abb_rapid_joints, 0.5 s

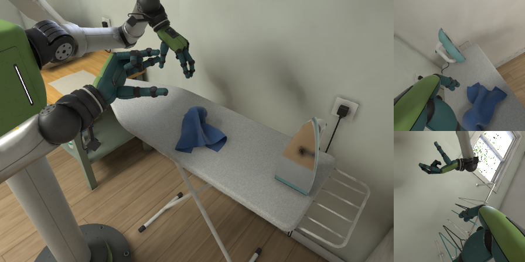R joints 82 25 -74 100 -14 9 18, 545 160 1302, 70 71 10, -71 67 22, 96, tips 15 -12 123, 24 105 124, 6 106 125, -10 40 66, -22 39 59. L joints -23 71 56 129 80 -92 22, 371 438 1144, 0 0 -100, -100 0 0, 96, tips 15 12 123, 23 -106 124, 6 -106 125, -10 -40 66, -21 -39 60. Camera 916 -253 1590, -43 65 -63, 83 55 0
T_ROB_R: MoveAbsJ [81.7,24.6,-73.8,99.8,-14.3,8.9,17.5], vmax, fine, tool0;
T_ROB_R: g_MoveTo 96.0;
T_ROB_R: Set_thumb [15.1,-12.3,123.0];
T_ROB_R: Set_index [23.8,105.4,124.3];
T_ROB_R: Set_middle [6.1,106.3,125.3];
T_ROB_R: Set_ring [-9.8,40.1,66.1];
T_ROB_R: Set_little [-21.7,39.2,59.5];
T_ROB_L: MoveAbsJ [-22.9,70.9,56.2,128.9,79.5,-92.0,22.4], vmax, fine, tool0;
T_ROB_L: g_MoveTo 96.0;
T_ROB_L: Set_thumb [15.1,12.3,123.0];
T_ROB_L: Set_index [23.3,-105.5,124.3];
T_ROB_L: Set_middle [5.9,-106.1,125.3];
T_ROB_L: Set_ring [-10.0,-40.1,66.5];
T_ROB_L: Set_little [-21.0,-39.2,59.8];

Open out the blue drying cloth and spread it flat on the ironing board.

T_ROB_R: MoveAbsJ [74.6,27.9,-71.5,103.0,18.5,-12.3,47.8], vmax, fine, tool0;
T_ROB_R: Set_thumb [14.9,-12.0,123.1];
T_ROB_R: Set_index [23.1,105.6,124.3];
T_ROB_R: Set_middle [5.9,106.3,125.3];
T_ROB_R: Set_ring [-9.8,40.1,66.0];
T_ROB_R: Set_little [-21.5,39.2,59.4];
T_ROB_L: Set_thumb [15.0,11.9,123.1];
T_ROB_L: Set_index [23.1,-105.6,124.3];
T_ROB_L: Set_middle [6.0,-106.2,125.3];
T_ROB_L: Set_ring [-10.1,-40.3,66.6];
T_ROB_L: Set_little [-21.6,-39.2,59.4];
